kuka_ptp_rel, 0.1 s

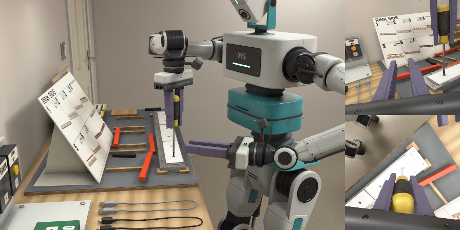R joints 97 1 -83 77 -85 99 -33, 443 59 155, 0 0 -100, 94 35 0, 29. L joints -1 82 -34 119 -135 -27 17, 466 213 130, 69 -72 0, -72 -69 0, 24. Torso joints 400. Base. Camera 972 1128 531, -42 -86 -28, -90 44 -1

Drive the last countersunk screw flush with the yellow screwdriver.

R: PTP_REL {A1 -0.22, A2 0.26, A3 0.26, A4 0.39, A5 -0.16, A6 0.16, A7 -10.24}
R: GRIP(18.7)
